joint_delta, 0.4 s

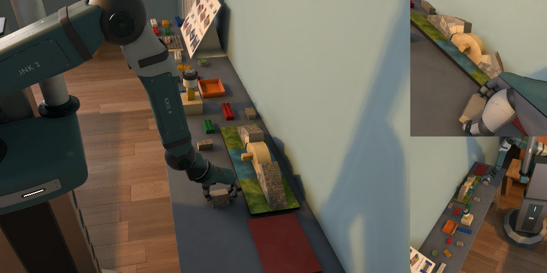R joints -88 62 109 -28 6, 63 529 822, -7 1 -100, 13 99 0, 45, tips 15 15 124, 21 75 126, 4 76 125. Torso joints 761. Base. Camera 663 237 1565, -73 30 -62, 37 93 1

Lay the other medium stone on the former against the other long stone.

R500482511507500485t502520496i499486497m500493498 B500500500
